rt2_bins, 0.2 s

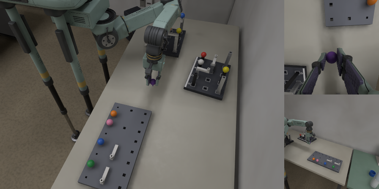R 516 -156 140, 0 -1 -100, -100 6 0, 27. Base. Camera 667 -814 876, -19 60 -78, 96 28 -1

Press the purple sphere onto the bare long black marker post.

0 157 149 138 129 128 125 254 128 128 128
